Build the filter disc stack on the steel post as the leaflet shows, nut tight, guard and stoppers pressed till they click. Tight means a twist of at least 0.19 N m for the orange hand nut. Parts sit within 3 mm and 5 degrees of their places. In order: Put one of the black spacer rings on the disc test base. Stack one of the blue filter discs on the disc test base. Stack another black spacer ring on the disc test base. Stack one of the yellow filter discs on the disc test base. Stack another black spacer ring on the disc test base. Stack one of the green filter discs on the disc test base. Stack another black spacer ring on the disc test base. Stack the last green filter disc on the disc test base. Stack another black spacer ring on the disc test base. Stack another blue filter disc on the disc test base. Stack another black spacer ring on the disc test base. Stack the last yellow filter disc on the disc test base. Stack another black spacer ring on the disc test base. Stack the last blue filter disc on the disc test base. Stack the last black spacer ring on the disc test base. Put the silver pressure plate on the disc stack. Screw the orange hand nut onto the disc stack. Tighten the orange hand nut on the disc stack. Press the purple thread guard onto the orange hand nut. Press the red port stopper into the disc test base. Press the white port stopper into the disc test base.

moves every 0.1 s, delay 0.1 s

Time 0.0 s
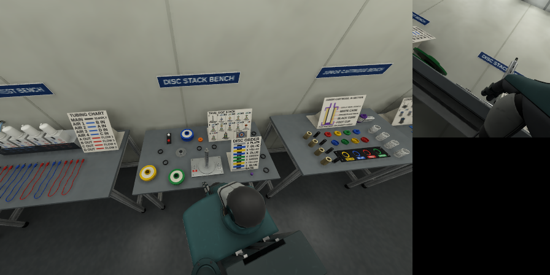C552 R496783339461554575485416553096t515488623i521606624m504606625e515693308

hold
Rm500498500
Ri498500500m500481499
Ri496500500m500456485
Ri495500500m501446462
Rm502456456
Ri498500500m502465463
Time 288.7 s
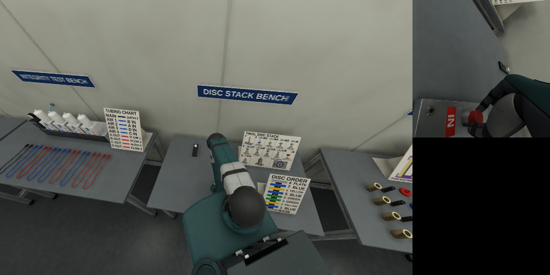C552 R519758329529593524437500578009t513529623i515562625m507545563e512642355

R499500501
R499498501
hold
hold
Rt503525492i504477491
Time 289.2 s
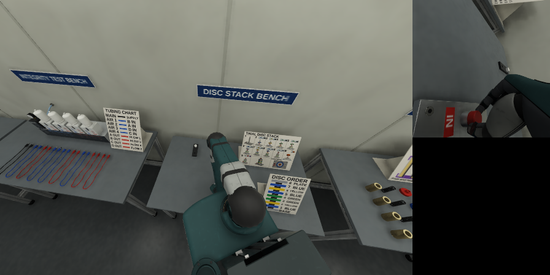C552 R519758329529593523437500578009t514528624i515561625m507545563e512641355

R499498500t501509498i501492498
R496485497500498500500t500499500i500501500
R493470495500496500500t500497500i500503500
R490460496500495500500t500495500i500506500
R489462503500496501500t501490500i500512500m500498503
R486476522498502504500i500510500m500499504
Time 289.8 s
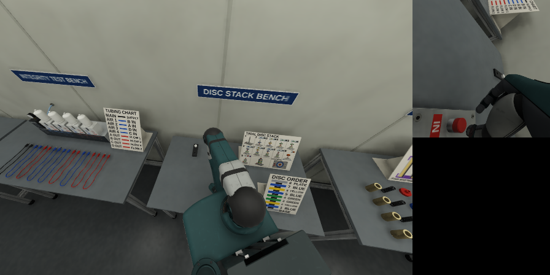C552 R515743328527593525433500574018t514522624i515568625m507544564e506630356

R483493541497507507500t501497500m500498507
R482501551497510508500t501499500m500500506
R482502553497510508500m500500506
R482502553497510508500
R482503553497510508500t500502500
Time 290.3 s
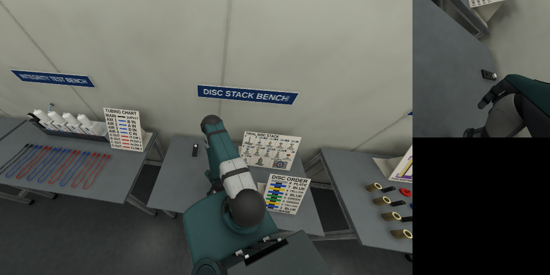C552 R506743353517597516446496584025t515518624i515574625m507543573e505611357

R482503553497510508500t500501500
R482503553497510508500
R483503552497510508500
R482502552497510508500i500501500
R482503552497510508500t500504500i500497500
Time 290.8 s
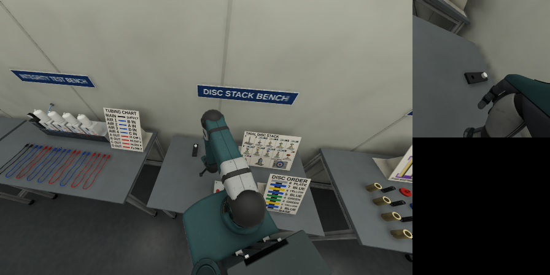C552 R496745380505600508463494593024t515519624i515574625m507543574e506606356

R482503552497510508500t499500500i500501500
R483503552497510508500t500504500i500497500
R483503553497510508500t500498500i500501500
R483503552497510508500
R483503551498510508500
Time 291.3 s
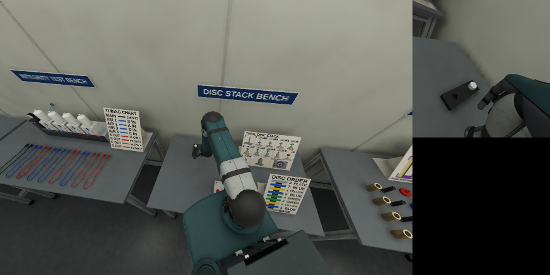C552 R486747407492600502481497598022t515521624i515574625m507543574e506610357

R483503552498510508500
R484503551498510507500
R486503544498508506500
R489502534499507505500
R494501520500504503500
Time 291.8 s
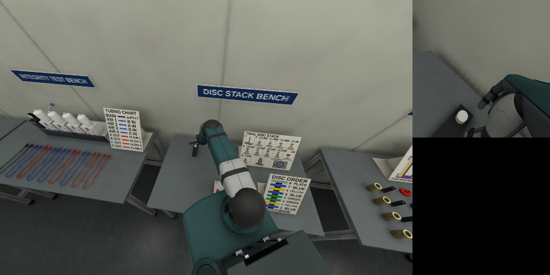C552 R478748430481598499496500600024t515519624i515574625m507543574e506621357

hold
hold
hold
R498511499500500500500
R496521499
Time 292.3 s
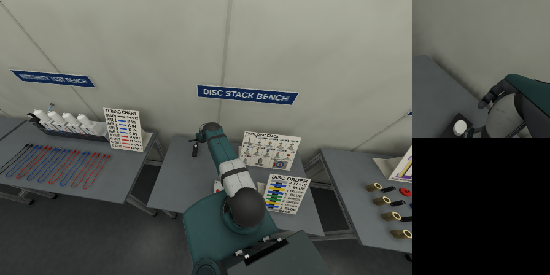C552 R477750433479598500499500600024t515519624i515574625m507543574e506627356

R495526499500499500500
R495524499
R497521499
R499517500
R500510500
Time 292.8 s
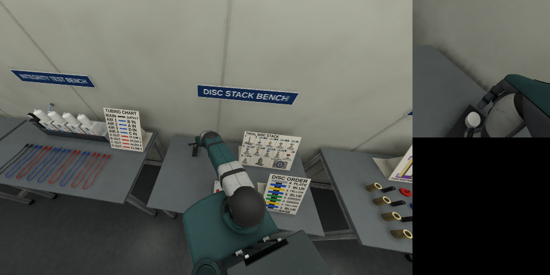C552 R475761433479598499497500600024t515519624i515574625m507543574e506641353

hold
R500500500
Ri500501500
Rt500504500i500497500
Rt500502500i500498500
Rt500504500i500497500
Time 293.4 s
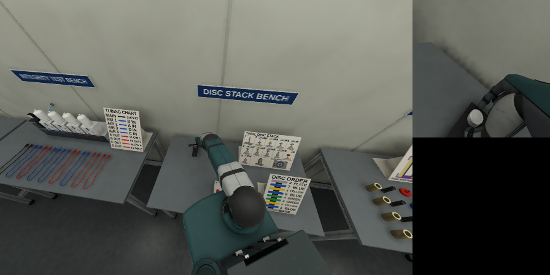C552 R475763433479598500497500600021t515522624i515572625m507543574e506642353

Rt500503500i500497500
Rt500511500i500490500
Rt500510500i500490500
Rt500510500i501490500
Rt500500499i500499499
Rt501504498i501495498m500500498
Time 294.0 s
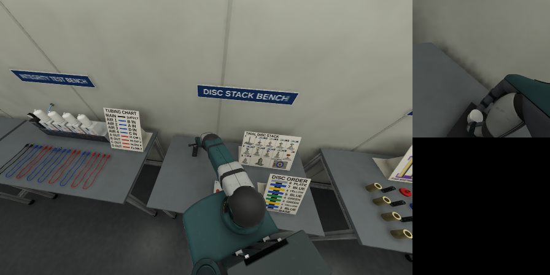C552 R475762433479598500498500600009t515529625i515565626m507543574e506642353

Rt501509496i501491496m500500497
Rt501510497m500500497
R500499500t500511497i501490497m500500497
R500492500i501490498m500500497
R500483500m500500497
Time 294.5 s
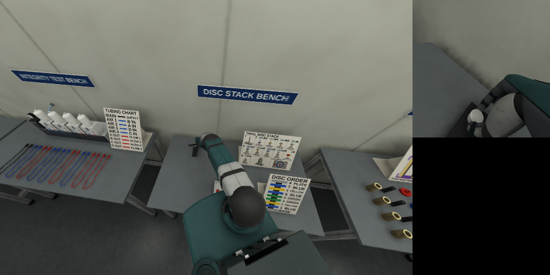C552 R475762432479598500497500600009t515530624i515564624m507543570e506641353

R500474501m500500497
R500471500
R500472500m500500497
R500478500
R499487500
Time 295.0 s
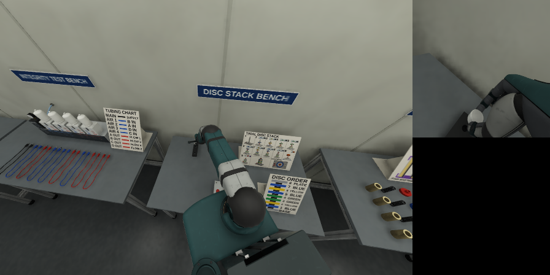C552 R475749433479598500498499600009t515530624i515564625m507543565e505625356

Rm500501498
hold
R500500500
B500500500
B495500501
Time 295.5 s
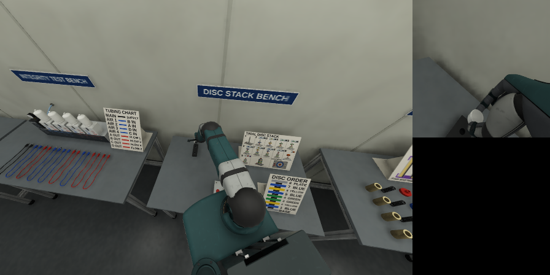C552 R475747432479598500497500600009t515530624i515564625m507544563e505624356

B486500503
B476500508
B466499516
B456499521
B448498521
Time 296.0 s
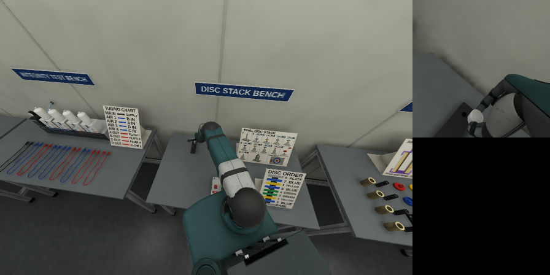C552 R475747432479598499497500600009t515530624i515564625m507544563e505624356

B442498521
R500499499 B437497522
B432497521
B429496520
B429497518
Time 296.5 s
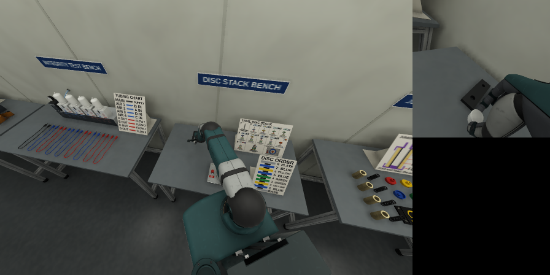C552 R475747433479598500497500600009t515530624i515564625m507544563e505624356

R501500500 B430497516
B432497514
B436497513
B442497509
B449498507
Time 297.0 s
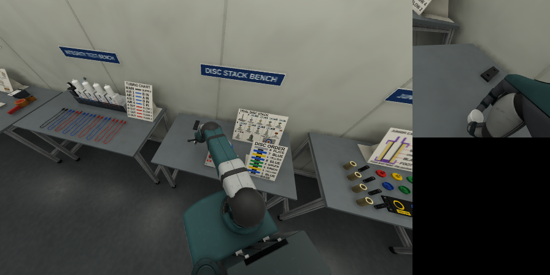C552 R475747433479598500497500600009t515530624i515564625m507544563e505624357

B457498505
B466498503
B476498502
B487498499
hold
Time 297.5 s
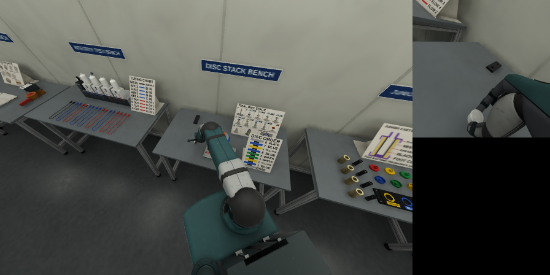C552 R474747433479598500497500600009t515530624i515564625m507544563e504624357

hold
hold
hold
hold
hold
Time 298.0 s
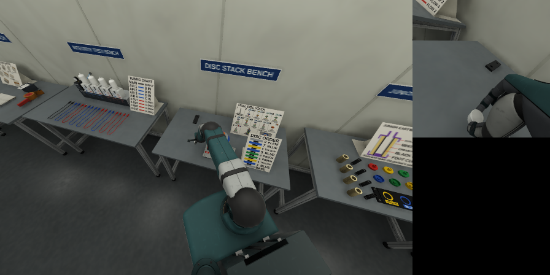C552 R474747433479598500497500600009t515530624i515564625m507544563e505624356

hold
hold
hold
hold
R508499485 B500500500
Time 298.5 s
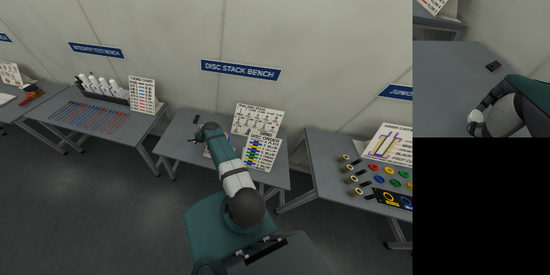C552 R475747432479598500497500600009t515530624i515564625m507544563e505624356

R516497468500501500500
R522495457500502500500
R524495453500502500500
R526496452499502500500
R528497452499503500500
